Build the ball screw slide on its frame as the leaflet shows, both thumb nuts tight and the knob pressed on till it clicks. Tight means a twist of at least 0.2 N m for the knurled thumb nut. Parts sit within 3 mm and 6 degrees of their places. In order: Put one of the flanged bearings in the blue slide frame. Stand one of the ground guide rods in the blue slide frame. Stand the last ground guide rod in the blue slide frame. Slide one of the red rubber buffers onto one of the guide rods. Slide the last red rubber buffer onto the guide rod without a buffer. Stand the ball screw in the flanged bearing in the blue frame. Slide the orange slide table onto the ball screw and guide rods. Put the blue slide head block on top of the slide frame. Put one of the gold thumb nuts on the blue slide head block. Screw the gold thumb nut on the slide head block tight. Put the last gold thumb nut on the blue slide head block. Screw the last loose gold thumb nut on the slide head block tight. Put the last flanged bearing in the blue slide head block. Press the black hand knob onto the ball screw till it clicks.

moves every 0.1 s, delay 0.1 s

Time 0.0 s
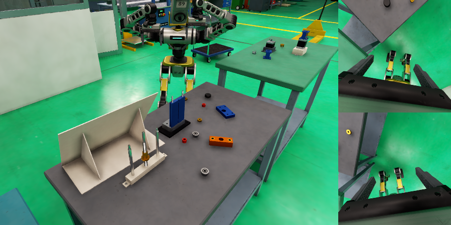C533 R472602614500600500401500511110e425580658 L545594623500600500401500510110e605572647

hold
R500498500 L500498500
R500494500e500494500 L500494500e500494500
R500489500e500489500 L500489500e500488500
R500484500e499483500 L500484500e501483500
R500480500e500480500 L500480500e500480500
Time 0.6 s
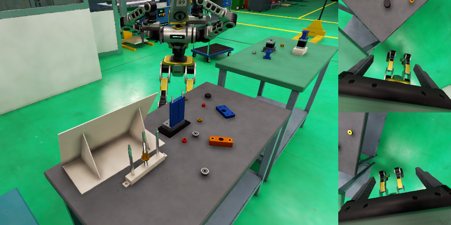C533 R472597614500600500401500511110e425575658 L545590623500600500401500510110e605568647

R500475500e501477500 L500475500e499477500
R500474500e502476500 L500473500e498477500
R500476500e501477500 L500476500e499478500
R500478500e501478500 L500478500e500478500
R500478500e500478500 L500478500e500478500
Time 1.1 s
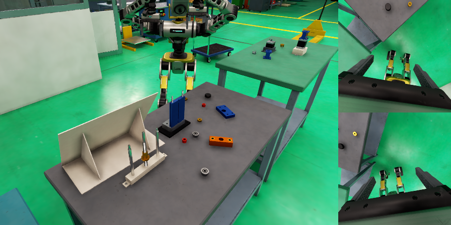C533 R472584614500600500401500511110e425563658 L545577623500600500401500510110e604556647

R500478500e500478500 L500478500e500478500
R500480500e500479500 L500480500e500479500
R500480500e500480500 L500480500e500480500
R500480500e500480500 L500481500e500480500
R500479500e500480500 L500480500e500480500
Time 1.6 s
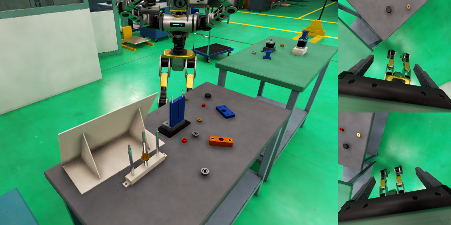C533 R472573614500600500401500511110e425552659 L545565623500600500401500510110e604544647

R500481500e500480500 L500481500e500480500
R500481500e500480500 L500480500e500480500
R500480500e500480500 L500480500e500480500
R500480500e500480500 L500480500e500480500
R500481500e500481500 L500481500e500480500
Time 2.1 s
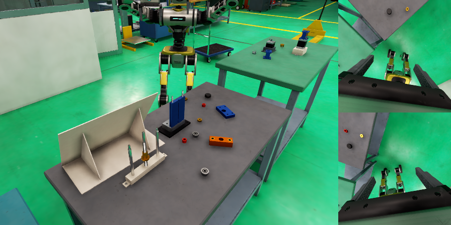C533 R472562614500600500401500511110e425541659 L545555623500600500401500510110e604534647

R500480500e500481500 L500480500e500480500
R500481500e500481500 L500481500e500481500
R501482500e500481500 L500482500e500481499
R500484500e498482500 L500485500e502482499
R500489500e497486500 L500489500e502485499
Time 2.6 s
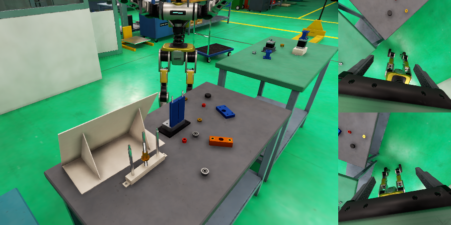C533 R472552614500600500401500511110e425531658 L545545623500600500401500510110e604523647

R500495500 L500495500
hold
hold
R500499500
hold
hold
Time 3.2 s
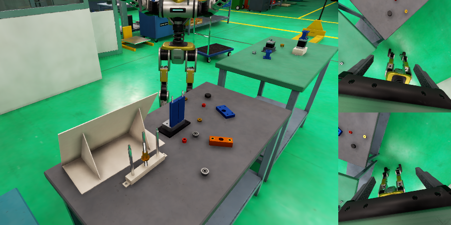C533 R472551614500600500401500511110e425529658 L545544623500600500401500510110e605522647

B500500495
B500500483
B500500468
R498500501 L498500500 B500500455
B500500444
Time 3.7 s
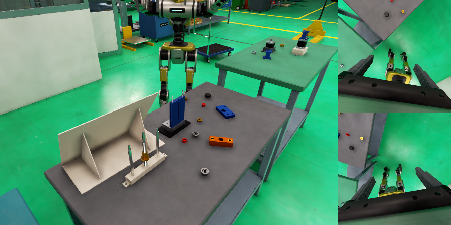C533 R463551619500600500402500519110e420529667 L537544621500600500402500519110e598522640

B500500435
R499500500 B500500429
B500500426
L499499500 B500500426
B500500429
